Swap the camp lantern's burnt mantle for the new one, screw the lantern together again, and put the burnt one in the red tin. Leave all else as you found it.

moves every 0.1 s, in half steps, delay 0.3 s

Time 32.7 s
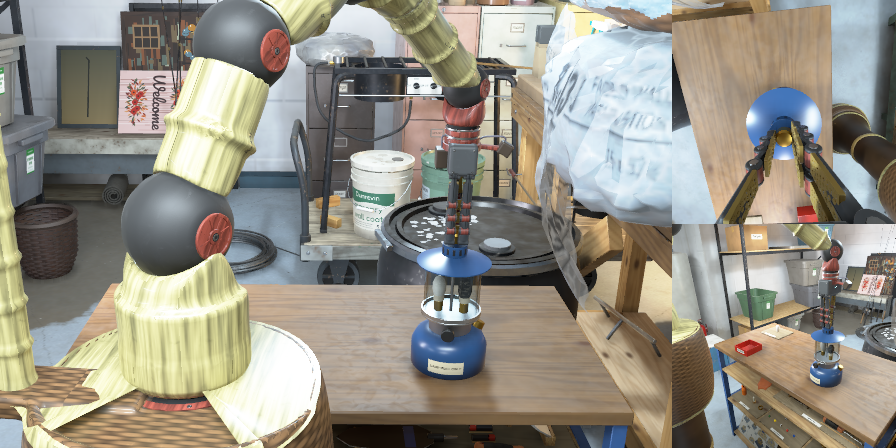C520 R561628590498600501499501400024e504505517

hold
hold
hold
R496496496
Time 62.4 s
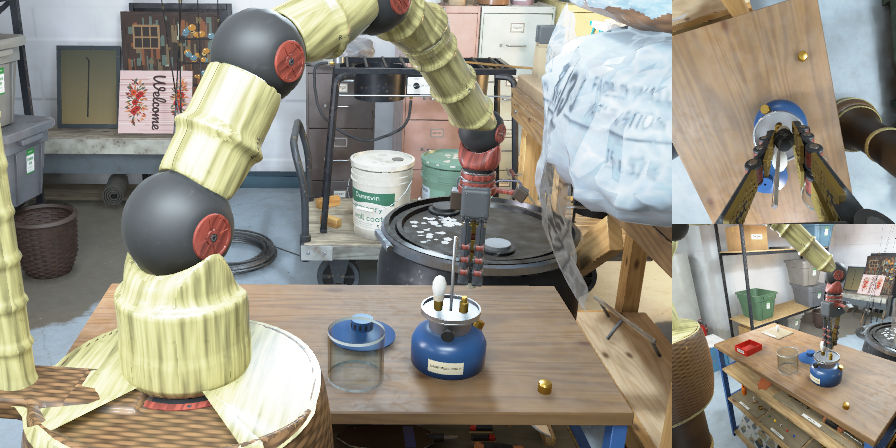C520 R569646584499600501477500403025e512515520

R394506454
R393510466
R394514476
R390518482500500502497
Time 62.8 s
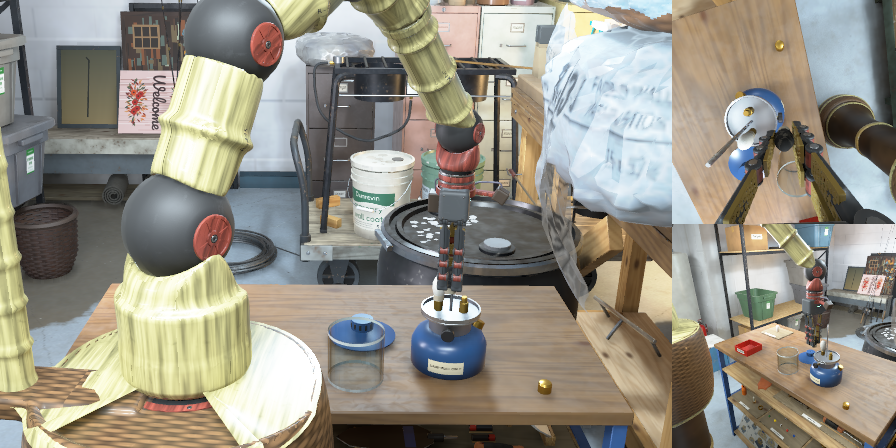C520 R554644570499600501477501403025e505503511

R387518484500500502497
R387516486500500502497
R387518488
R389518490
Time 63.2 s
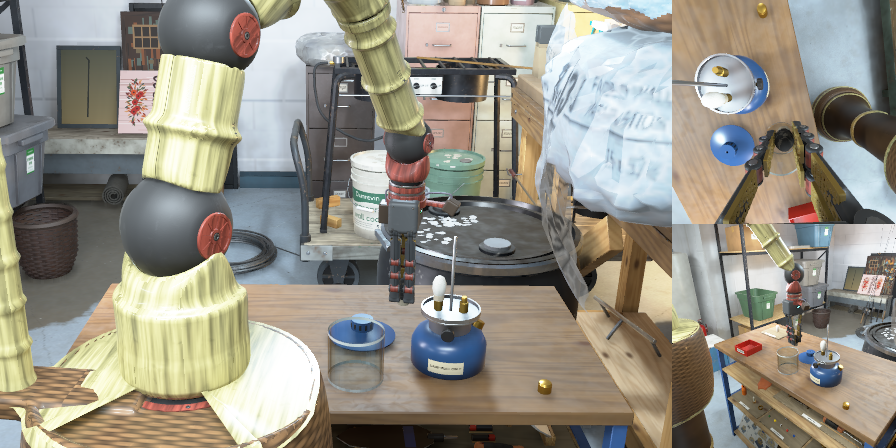C520 R532648566499600501477501403025e494498509

R387518492
R386518498
R386522504
R390522508
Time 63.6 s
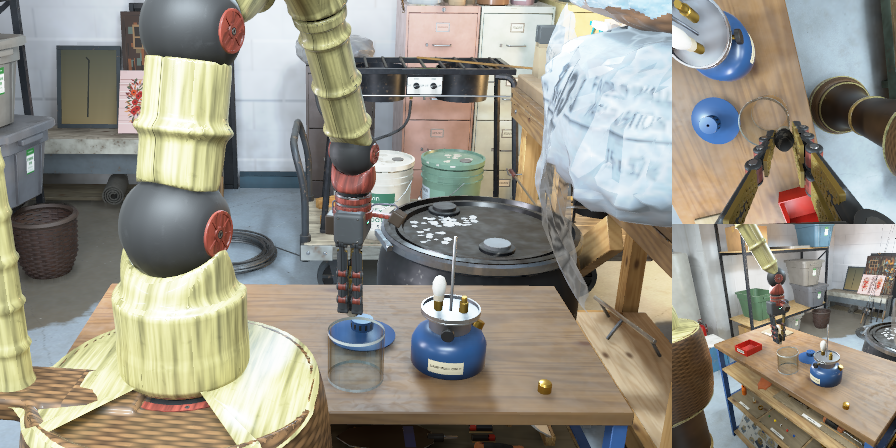C520 R509652563499600501477501403025e483496510

R394522508
R392520506
R390520508
R390520510
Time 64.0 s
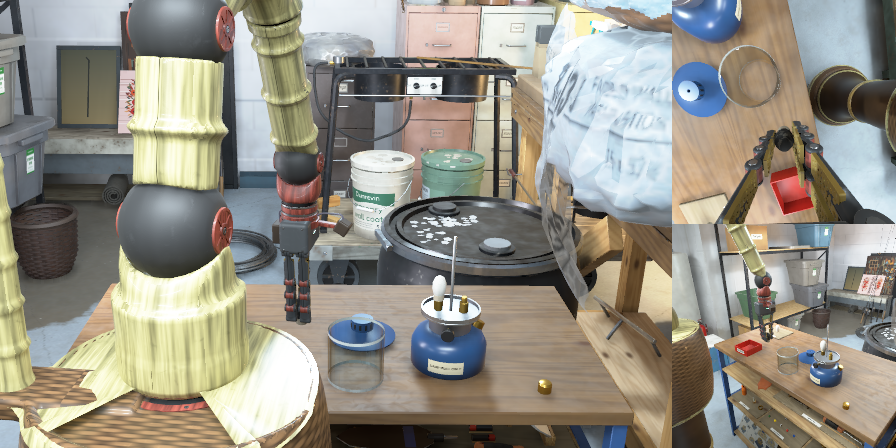C520 R488657564499600501477500403025e472497514

R392524510
R393524512
R393526512
R397528512
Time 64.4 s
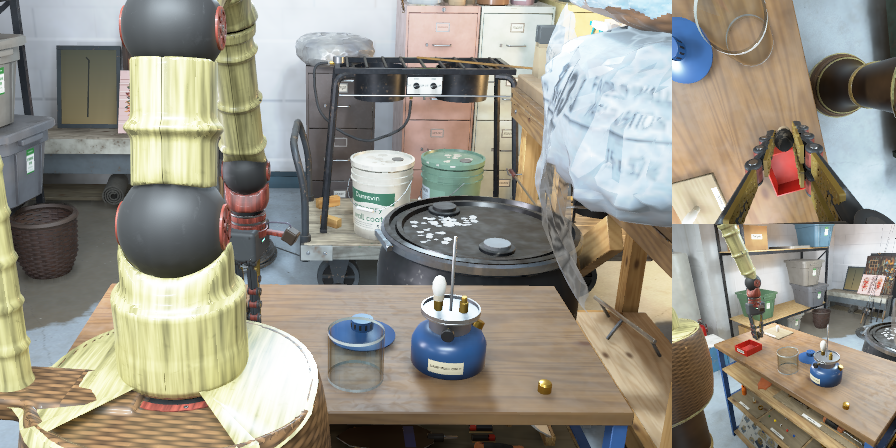C520 R463662566500600501477501403025e460499518

R403532513
R423532514
R449530510
R476522504
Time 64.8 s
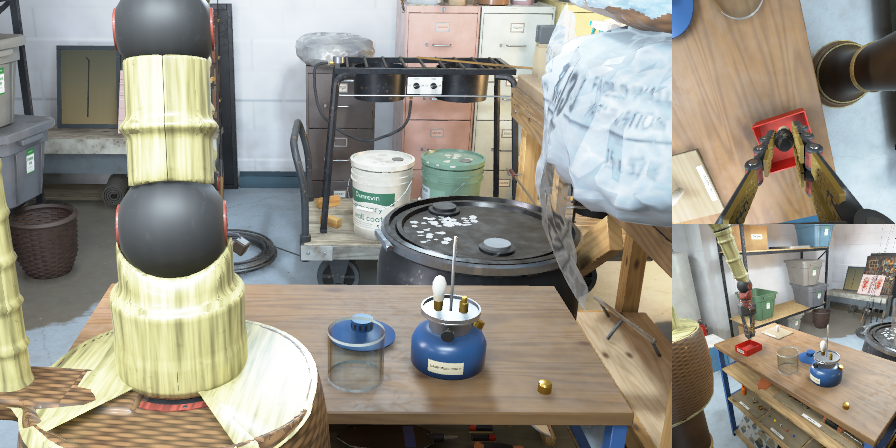C520 R441668569500600501477500403025e447504523

R492508503
hold
R502496500
hold
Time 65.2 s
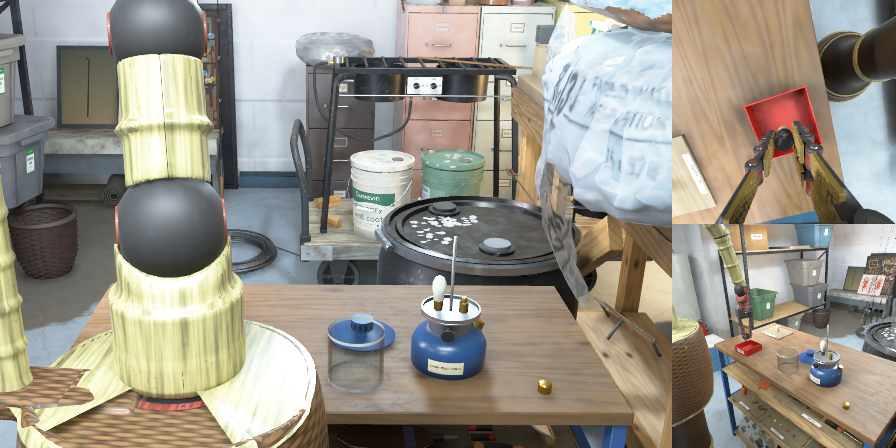C520 R431675571499600500477500403025e439510527

hold
hold
R506498498
hold
R506496498
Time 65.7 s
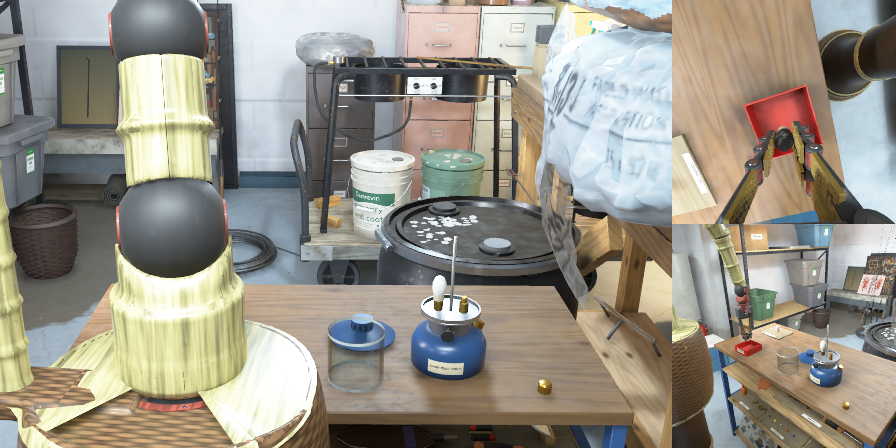C520 R431675571499600501477500403025e439510527

hold
hold
hold
R502512498
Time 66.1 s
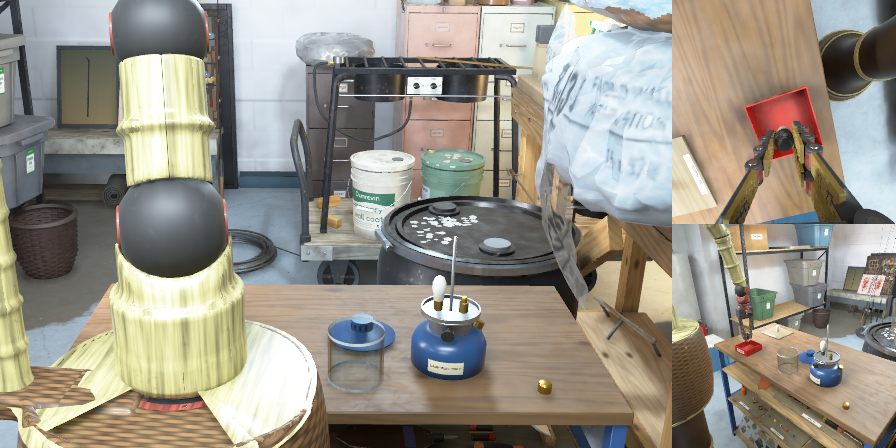C520 R432675571498600501477500403025e439510527

R502528496
R504548494
R504558496
R502554496
R500538498
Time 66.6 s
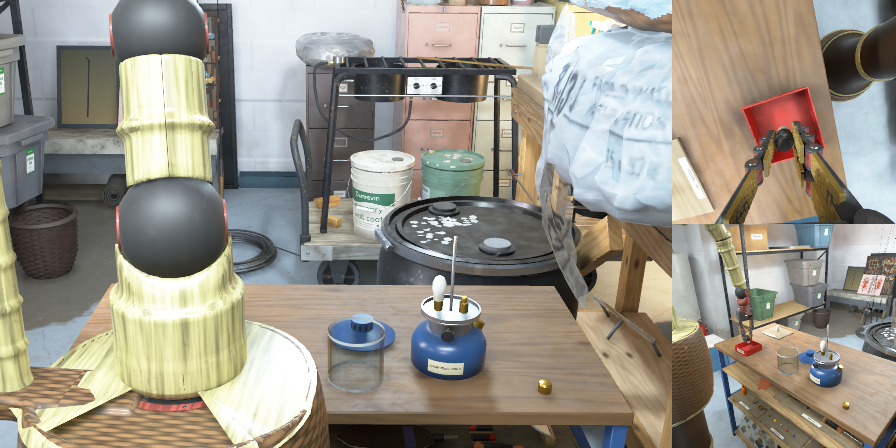C520 R432678571499600501477500403025e439513529

R500522496
R502512496
R502504496
hold
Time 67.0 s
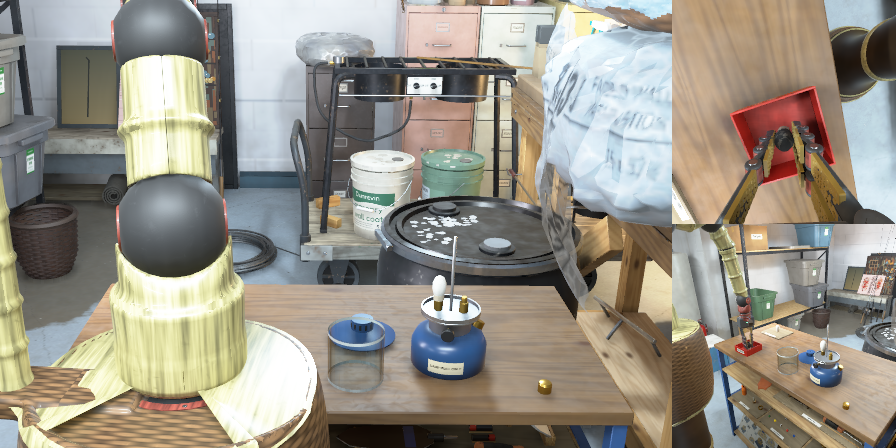C520 R432689571499600500477500403025e438521534

hold
R502502498500500500517
hold
hold
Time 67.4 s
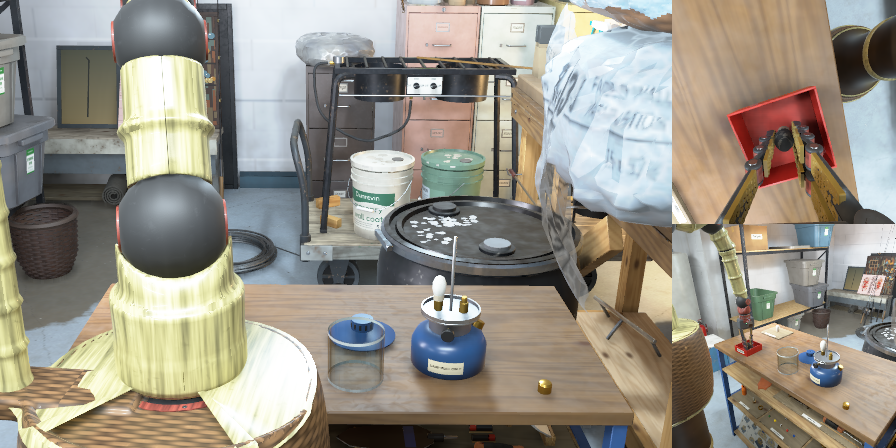C520 R432690570498600501477500403025e438523535

hold
hold
hold
hold
hold
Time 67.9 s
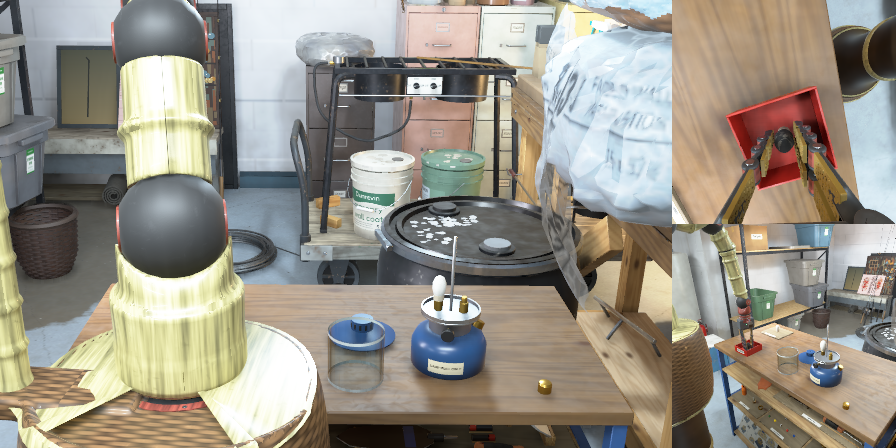C520 R432691570499600501477500403034e437523535

R502484496
R502464498
R500442502500500500506
R500426506
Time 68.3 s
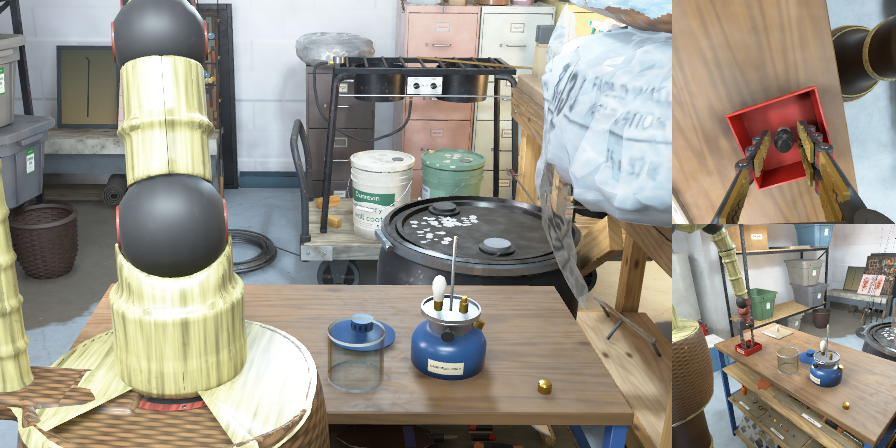C520 R432691570499600501477500403042e438523535

R496424526
R486432559
R478448588
R477464604
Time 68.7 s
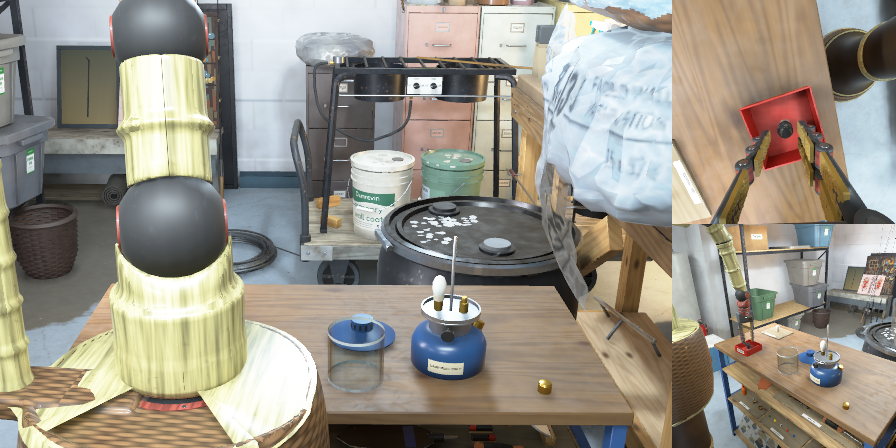C520 R431679571499600501478501403042e438515530

R476476606
R471480604
R467482603
R469486604
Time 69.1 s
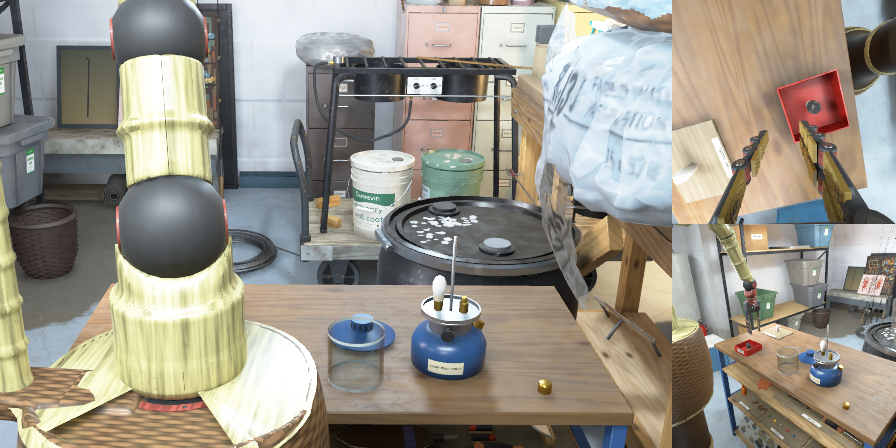C520 R427670587499600500478500403048e438513532

R474490606
R476494608
R476498608
R476502608
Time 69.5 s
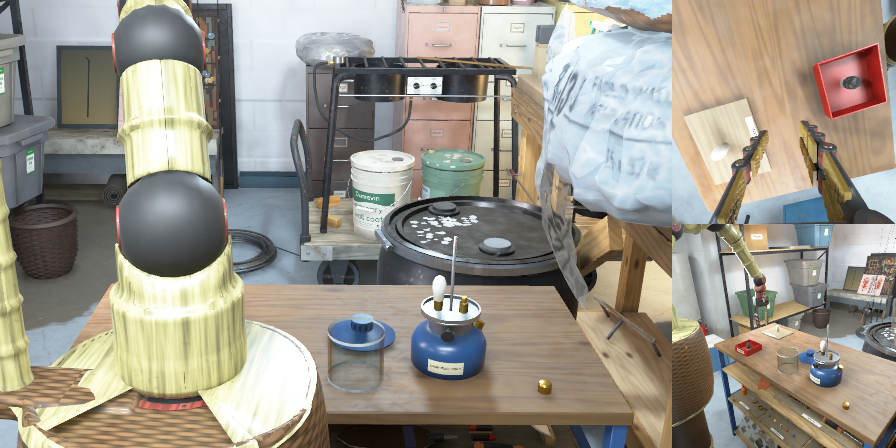C520 R420667613499600500477500403048e435521540

R476506606
R477510600
R482518580
R490526549
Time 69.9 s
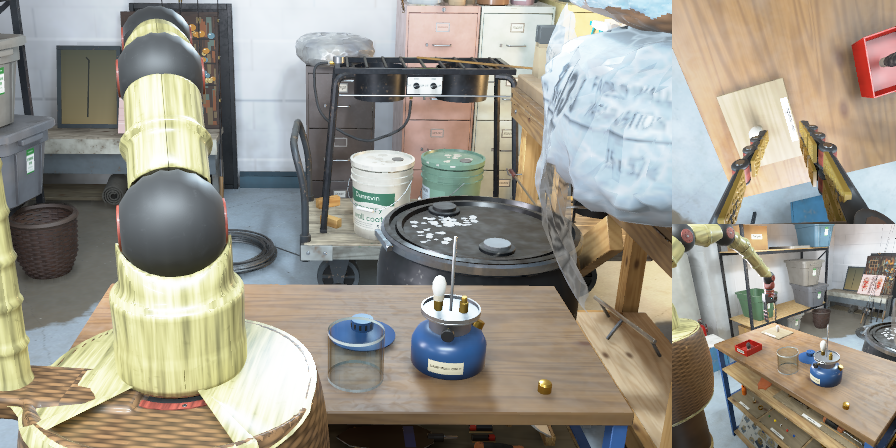C520 R415668636499600499477499403048e433535550

R495522520
hold
R502496496
hold
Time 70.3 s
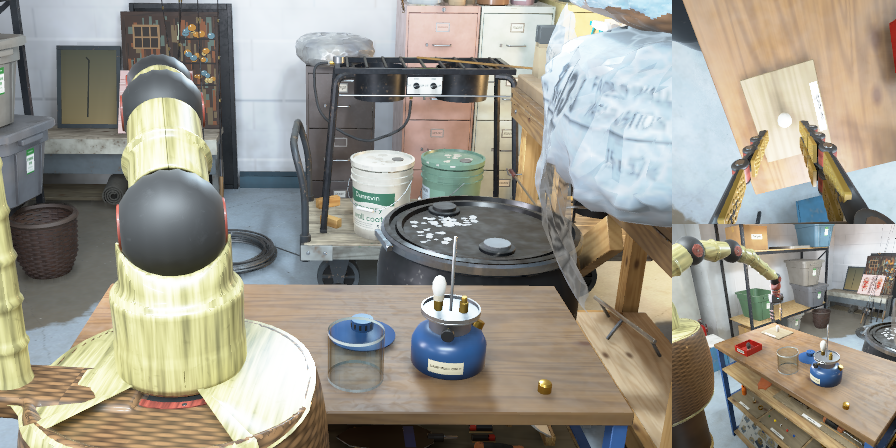C520 R411673651499600499477499403048e431555558

hold
hold
R511512489
R519530481
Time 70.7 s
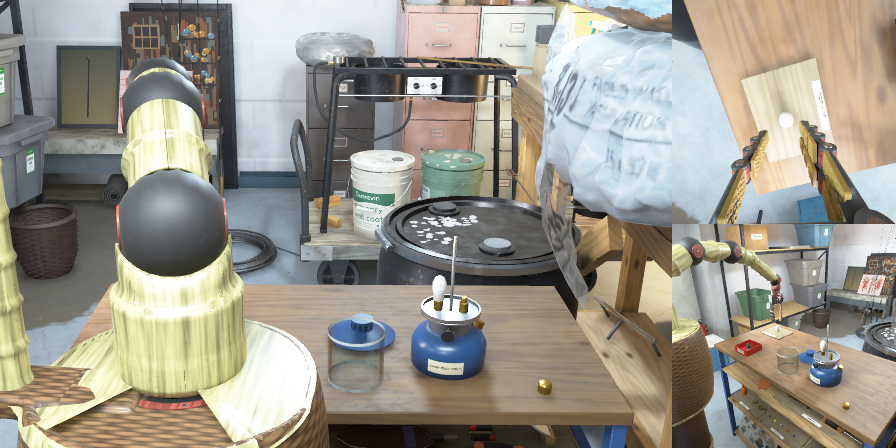C520 R411673651499600501477500403048e431556558

R517554483
R508562493
R504560496
R504542496
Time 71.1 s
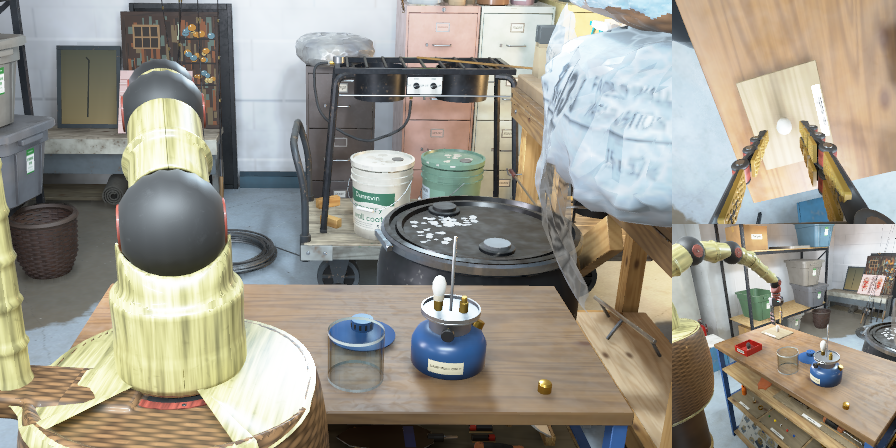C520 R413678649499600500477500403048e431557558

R502516496
hold
R502492496
R504494496500500500474
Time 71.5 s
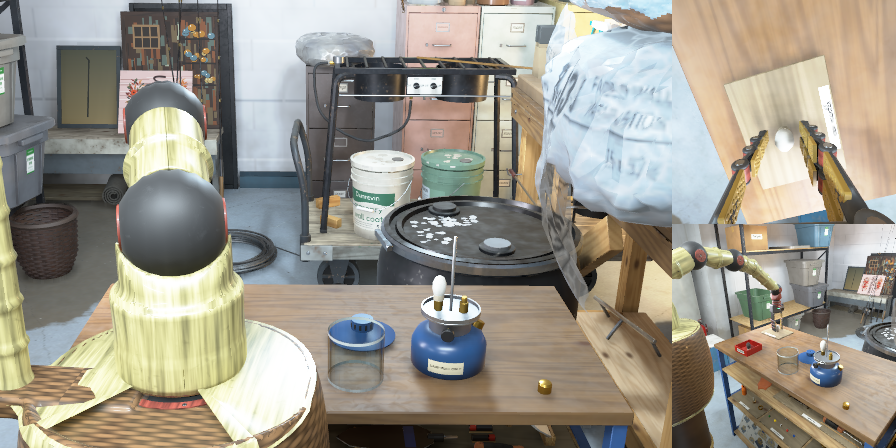C520 R413689649499600500477500403048e431566560

hold
R502498498
hold
hold
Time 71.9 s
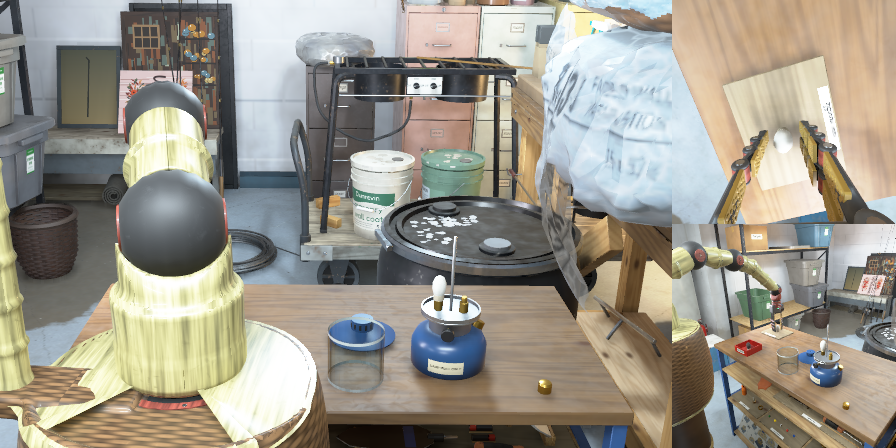C520 R413689649499600500477500403048e431566560

hold
hold
hold
hold
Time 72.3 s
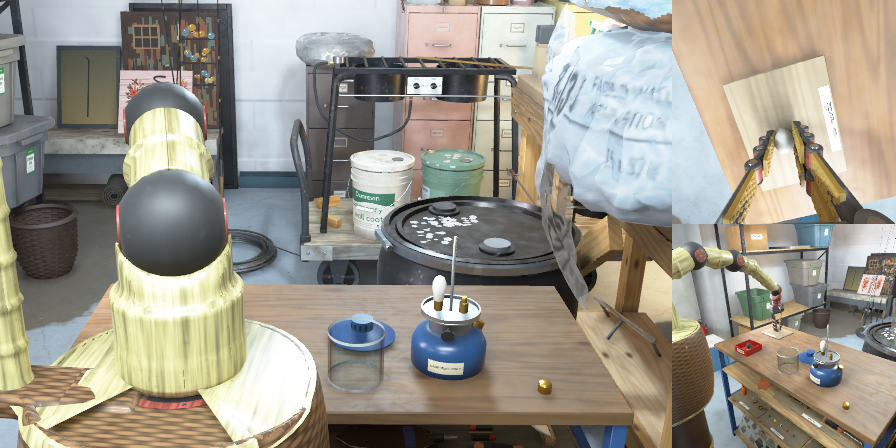C520 R413690649499600500477500403025e431566560

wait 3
R502494494
hold
R502494494
hold
hold
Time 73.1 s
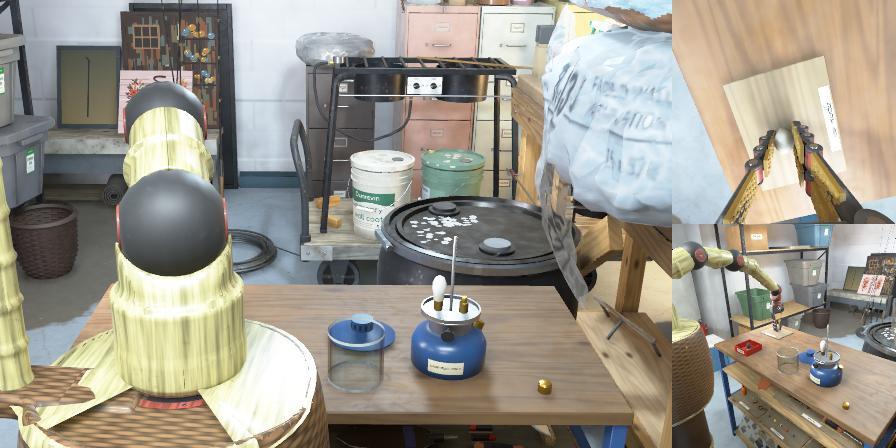C520 R413690649499600500477500403025e431566560

R504480496
R506460496
R522440496
R544434493
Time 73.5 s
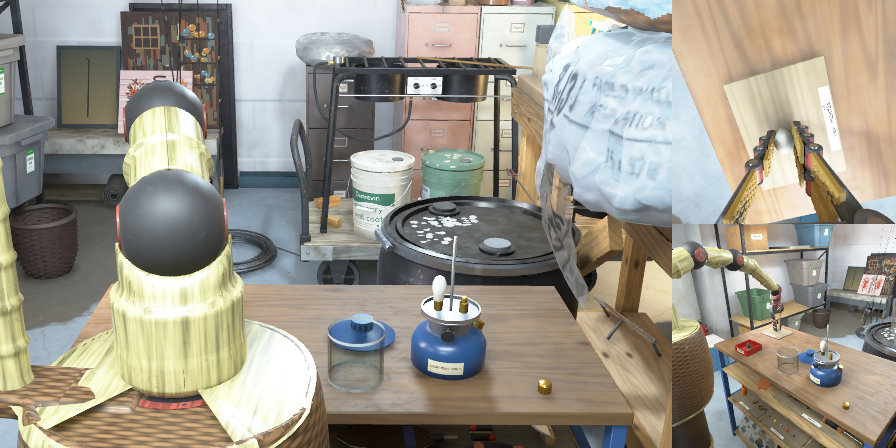C520 R413689649499600500477500403025e431565560

R570432491
R587434488
R601442483
R607446480
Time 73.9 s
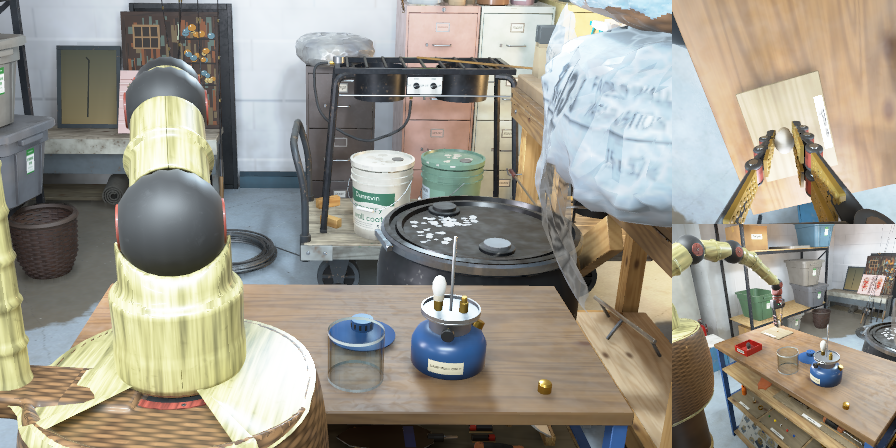C520 R417680648499600501477500403025e434556558

R611446476
R610444474
R609450476
R607458476
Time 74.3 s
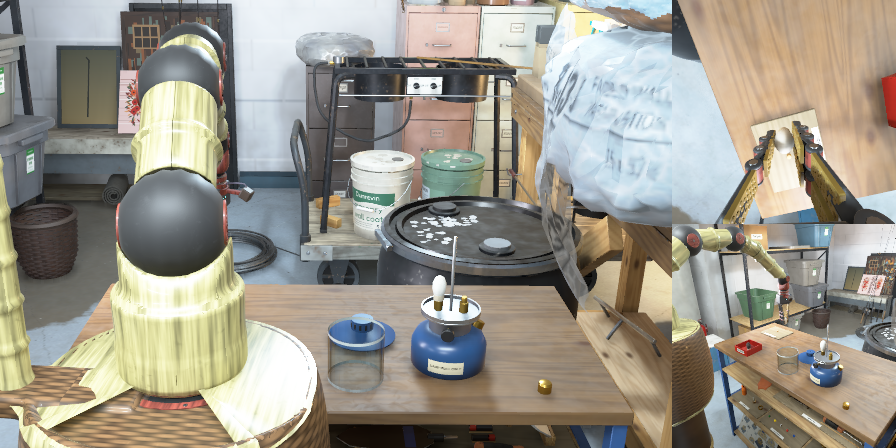C520 R437668645498600501477501403025e445542556

R607460478
R607460478
R609460476
R610464472
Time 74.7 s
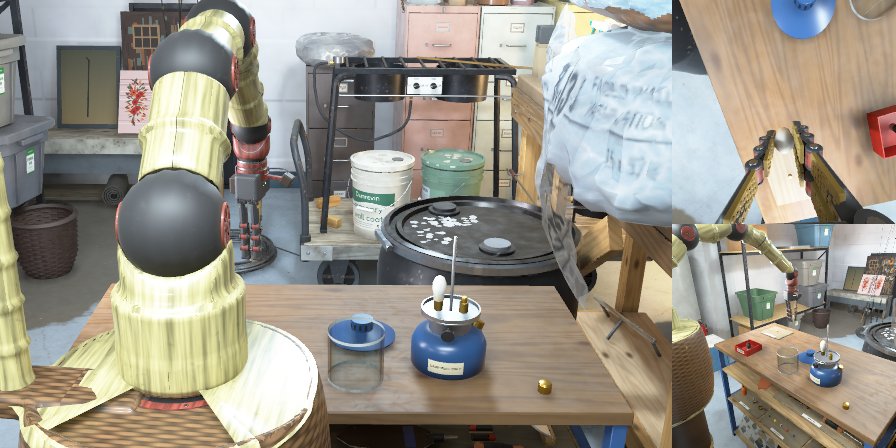C520 R462658640498600501477500403025e457531551

R610464470
R608464468
R604466470
R602468471
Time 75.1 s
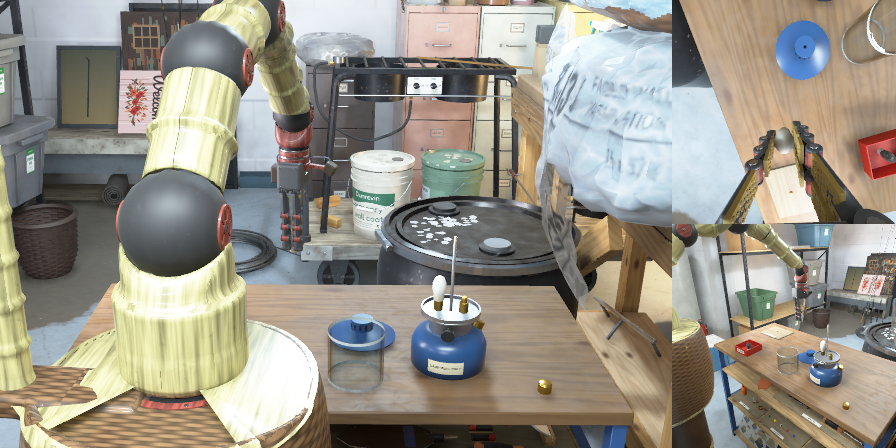C520 R485650636498600501477500403025e468525547

R604470466
R608472464
R612470464
R610468464
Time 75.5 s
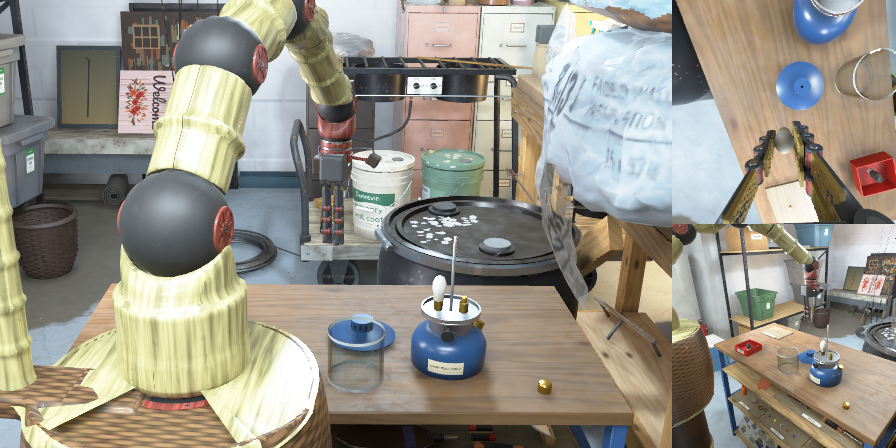C520 R504645631498600501478500403025e479521543

R606466466
R602470467
R602472463
R601476459
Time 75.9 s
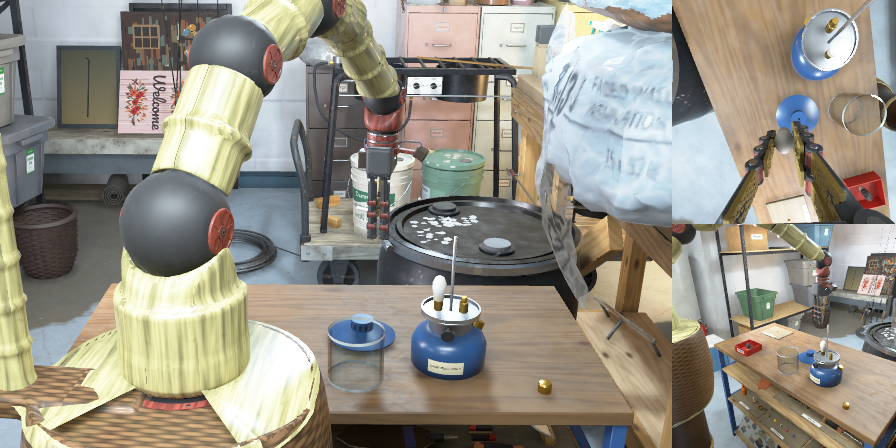C520 R530638623498600501478500403025e490518538

R601474453
R599472451
R596472445
R596478441
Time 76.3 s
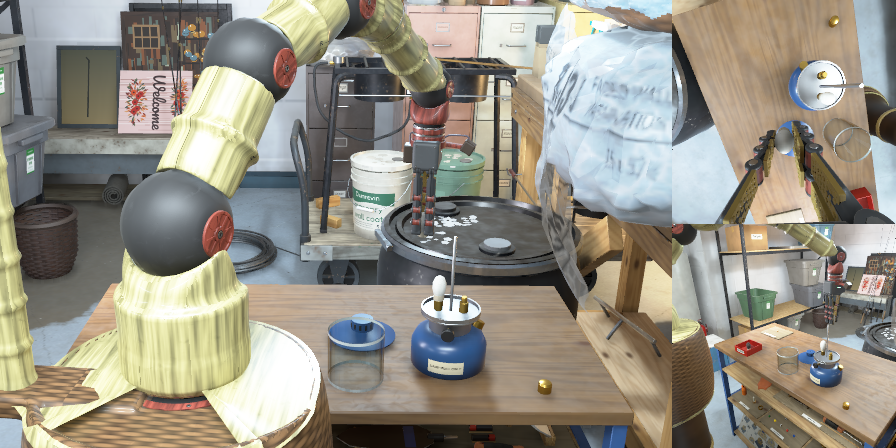C520 R552634615498600501477500403025e501518533

R594484435
R585494430
R563514423
R537534423
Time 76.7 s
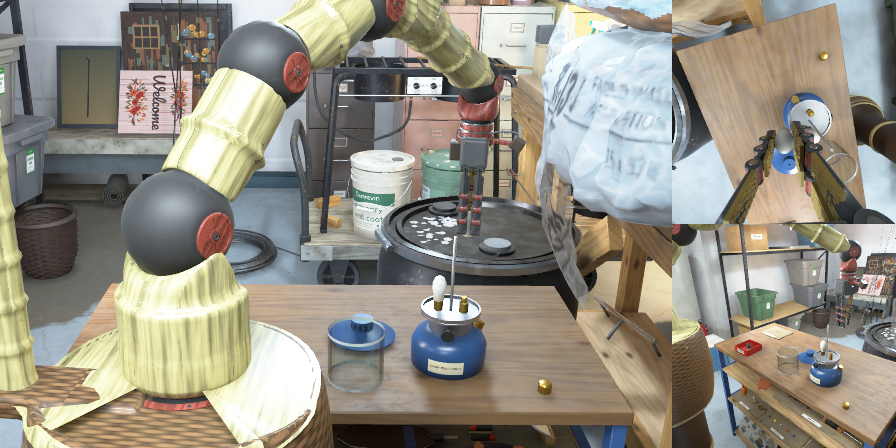C520 R571630605498600501477500403025e511518527

R496554440
R463566463
R453558485
R464538499
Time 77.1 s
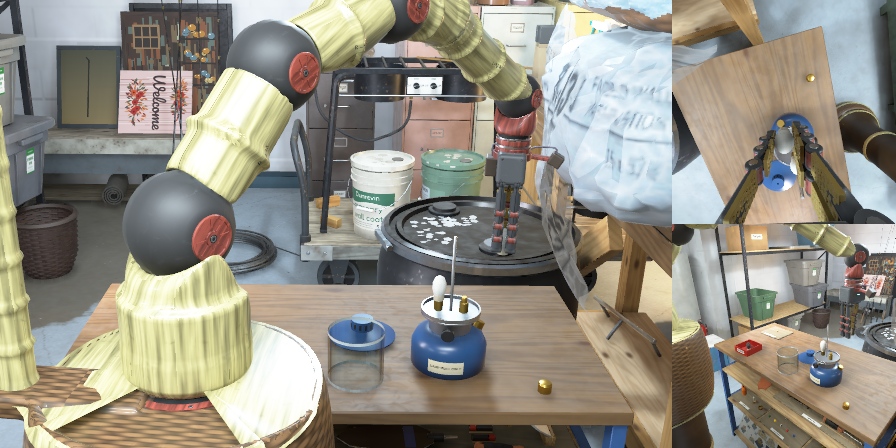C520 R585634589498600501477500403025e518518520

R480516501
hold
hold
hold
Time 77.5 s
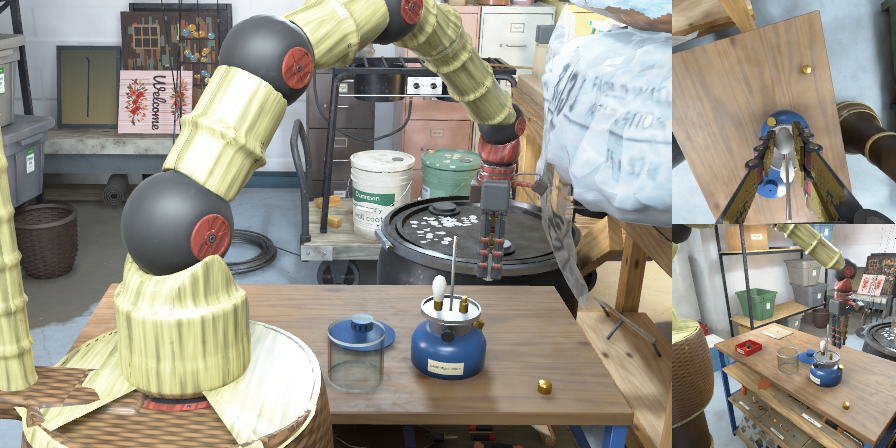C520 R578645586499600500477500403025e516518520

hold
hold
R496496500
R494496500
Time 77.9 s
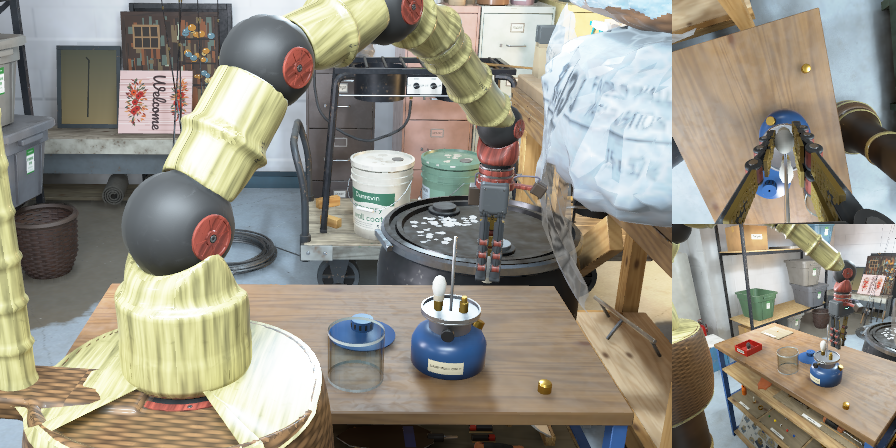C520 R578646586499600500477500403025e516518520

R494496500
hold
hold
R486502499
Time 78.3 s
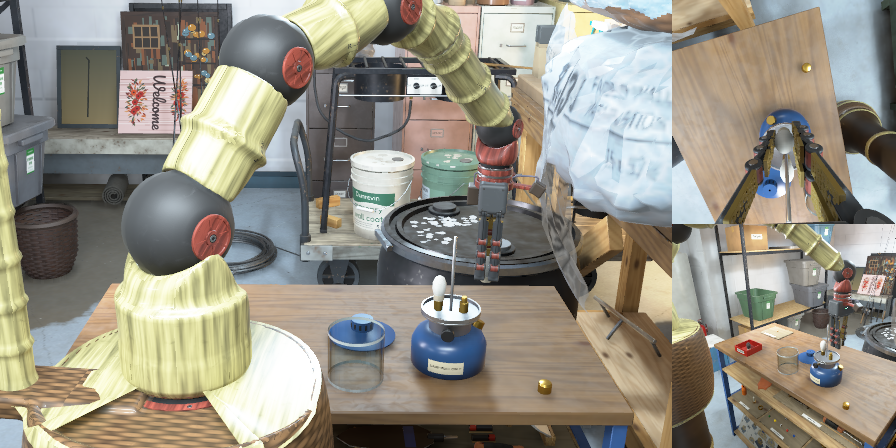C520 R577646586499600500477500403025e516518521

R476510500
R464516503
R460516505
R464514505
R474512502
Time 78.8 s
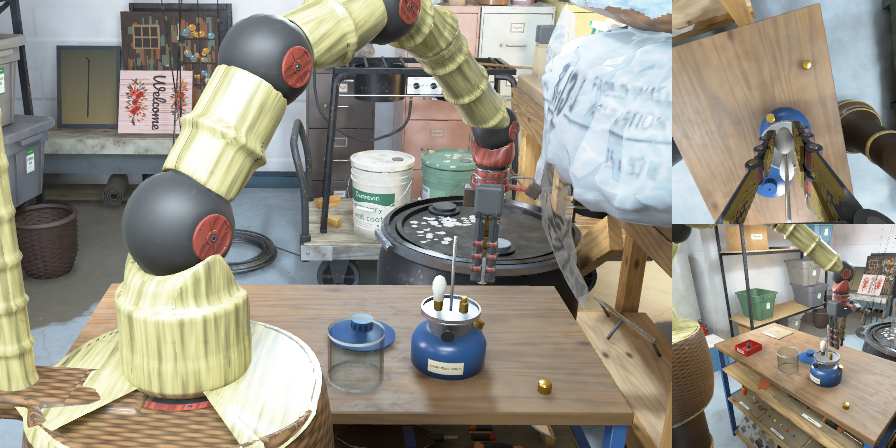C520 R576646587498600500477500403025e515518521

R484512499
R492512497
R498510496
R498508496
